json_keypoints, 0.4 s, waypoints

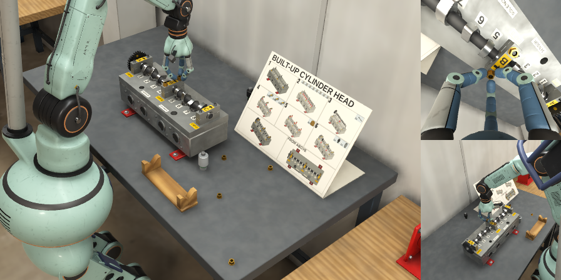R 423 87 1009, 1 0 -100, -20 98 0, 18, tips 0 -17 147, 15 9 146, -14 9 147. Base. Camera -476 -1208 1988, 49 61 -62, 79 -62 1
{"arm": {"points": [422.2, 86.6, 1129.0, 427.0, 68.5, 1009.0, 419.7, 105.4, 1009.0], "thumb": [0.0, -16.9, 146.7], "index": [14.6, 8.5, 146.4], "middle": [-14.3, 8.7, 146.7]}, "base": [0.0, 0.0, 0.000]}

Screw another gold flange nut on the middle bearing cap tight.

{"arm": {"points": [421.9, 86.7, 1129.0, 436.3, 80.4, 1009.2, 410.2, 93.6, 1008.9], "thumb": [0.0, -11.9, 146.7], "index": [10.6, 6.5, 146.4], "middle": [-10.3, 5.7, 146.7]}}
